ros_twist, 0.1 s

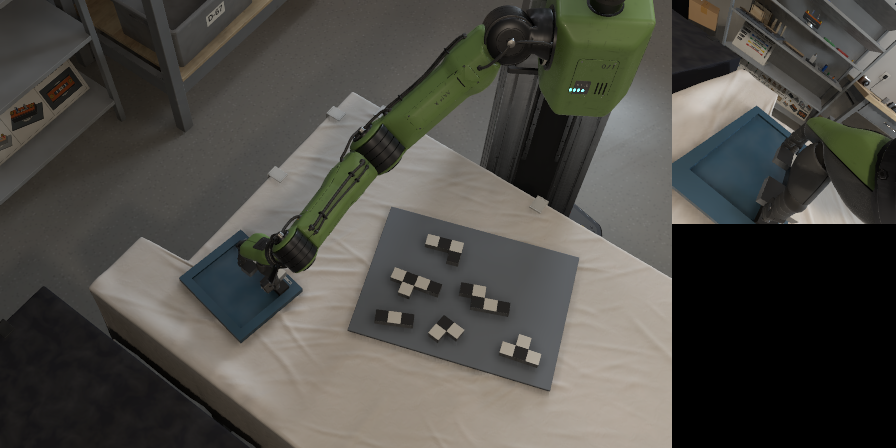R 422 -646 70, 0 0 -100, -58 -81 0, 79, tips 15 1 125, 23 96 127, 6 94 125, -10 42 56. Base. Camera 1295 -379 1753, -51 -6 -86, -9 100 -1

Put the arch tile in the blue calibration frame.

twist: {linear: {x: -0.039, y: -0.031, z: 0.000}, angular: {x: -0.07, y: -0.02, z: -0.24}}
gripper: {position: 0.064}
thumb: {thumb_x: 0.000, thumb_y: 0.000, thumb_z: 0.000}
index: {index_x: 0.000, index_y: 0.000, index_z: 0.000}
middle: {middle_x: 0.000, middle_y: 0.000, middle_z: 0.000}
ring: {ring_x: 0.000, ring_y: 0.000, ring_z: 0.000}
cmd_vel: {linear: {x: 0.000, y: 0.000}, angular: {z: 0.00}}
